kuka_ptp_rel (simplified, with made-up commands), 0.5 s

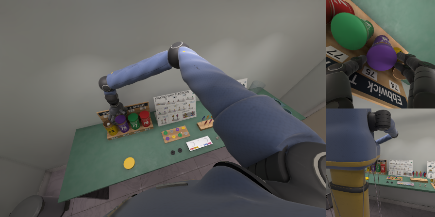R joints 89 7 -110 90 -65 -7 47, 756 153 208, 12 8 -99, -58 82 0, 78, tips 0 -49 177, 15 52 178, -15 51 178. Torso joints 904. Base. Camera 134 -26 937, 63 -20 -75, -30 -95 0

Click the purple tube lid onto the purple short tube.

PTP_REL {A1 -0.04, A2 -0.10, A3 0.05, A4 0.06, A5 -0.06, A6 -0.07, A7 0.14}
GRIP(63.2)
